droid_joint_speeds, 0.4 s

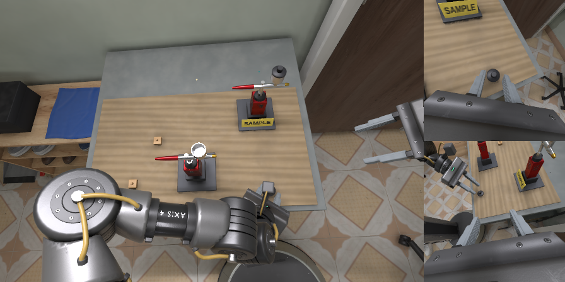R joints 69 52 -58 113 -70 11 -112, 499 -194 194, 10 66 -74, 99 -14 0, 66. L joints 84 17 -116 125 -43 -54 -42, 446 17 55, 48 -42 -77, -66 -75 0, 37. Torso joints 730. Camera 386 139 683, 36 1 -93, -17 -98 -8

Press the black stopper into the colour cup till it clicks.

[0.00, 0.00, 0.00, 0.00, 0.00, 0.00, 0.00, 0.40, -0.11, -0.02, 0.02, -0.17, 0.12, 0.02, -0.21, 0.75, -0.002]
